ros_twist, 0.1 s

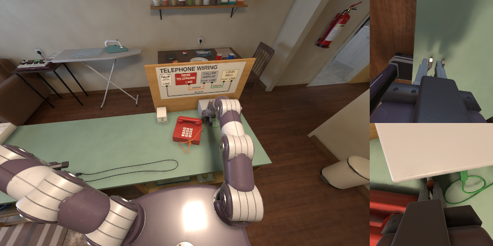R 651 -268 38, 34 0 -94, 0 -100 0, 14. L 308 613 60, 0 0 -100, 100 2 0, 22. Base. Camera 20 -9 777, 64 -9 -77, -14 -99 0

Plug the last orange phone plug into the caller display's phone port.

right_twist: {linear: {x: 0.041, y: -0.001, z: -0.006}, angular: {x: 0.00, y: 0.00, z: 0.00}}
right_gripper: {position: 0.000}
left_twist: {linear: {x: -0.003, y: -0.001, z: 0.002}, angular: {x: 0.00, y: 0.00, z: 0.00}}
left_gripper: {position: 0.022}
cmd_vel: {linear: {x: 0.000, y: 0.000}, angular: {z: 0.00}}
